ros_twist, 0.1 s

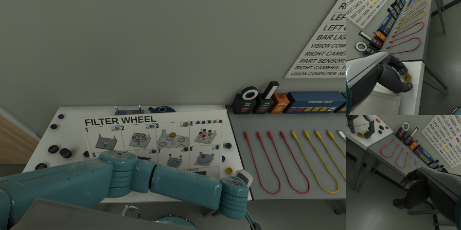R 142 -466 86, 0 0 -100, 100 0 0, 44, tips 15 17 124, 24 76 126, 7 77 125. L 296 -177 18, 0 0 -100, -83 56 0, 34, tips 15 -22 124, 24 -71 126, 6 -71 125. Base. Head 10 52. Camera 122 13 615, 60 11 -79, 18 -98 0

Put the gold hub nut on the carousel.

right_twist: {linear: {x: 0.000, y: 0.000, z: 0.000}, angular: {x: 0.00, y: 0.00, z: 0.00}}
right_gripper: {position: 0.044}
right_thumb: {thumb_x: 0.000, thumb_y: 0.000, thumb_z: 0.000}
right_index: {index_x: 0.000, index_y: 0.000, index_z: 0.000}
right_middle: {middle_x: 0.000, middle_y: 0.000, middle_z: 0.000}
left_twist: {linear: {x: -0.003, y: 0.000, z: -0.020}, angular: {x: 0.00, y: 0.00, z: 0.00}}
left_gripper: {position: 0.034}
left_thumb: {thumb_x: 0.000, thumb_y: 0.000, thumb_z: 0.000}
left_index: {index_x: 0.000, index_y: 0.000, index_z: 0.000}
left_middle: {middle_x: 0.000, middle_y: 0.000, middle_z: 0.000}
cmd_vel: {linear: {x: 0.000, y: 0.000}, angular: {z: 0.00}}
head: {pan: 0.00, tilt: 0.00}
